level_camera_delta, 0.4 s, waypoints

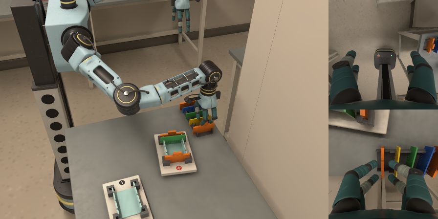R 165 842 929, 0 100 0, -31 0 95, 22, tips 19 -19 131, 19 19 131, -19 19 131, -19 -19 131. L 80 649 1379, 0 100 0, 22 0 -98, 112, tips 19 66 131, 19 -66 131, -19 -66 131, -19 66 131. Base. Camera 921, 0 65 76, 100 0 0

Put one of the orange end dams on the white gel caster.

R500508498500501500486t500505498i500493498m500493498r500507498 L500500500 B500500500
